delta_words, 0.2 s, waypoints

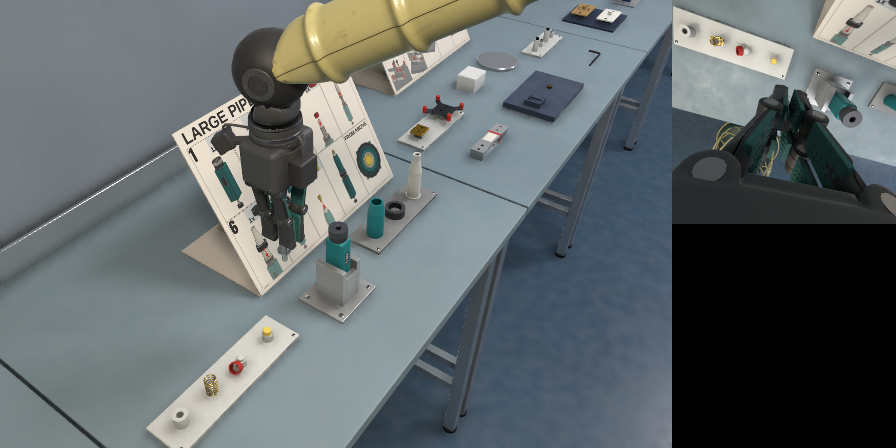R -71 531 618, -1 100 0, 57 0 82, 5. Camera 1554, 0 65 76, 100 0 0

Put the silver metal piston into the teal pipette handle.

R right 42 up 10 away 48 tipaway 0 close 5
